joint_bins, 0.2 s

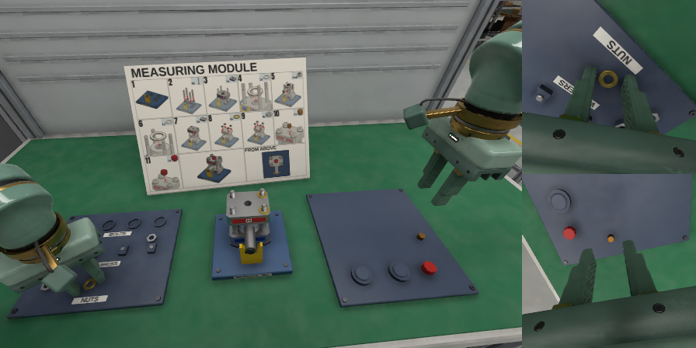R joints 125 59 -105 110 -113 111 -81, 469 -295 142, 0 0 -100, 100 8 0, 30. L joints 110 74 -112 133 -125 95 -114, 372 306 12, 0 0 -100, -58 82 0, 28. Torso joints 260. Base. Camera 183 0 434, 75 0 -67, 0 -100 0

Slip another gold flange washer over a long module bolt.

128 128 128 128 128 128 128 69 128 128 128 129 128 128 128 30 128 128 128 128
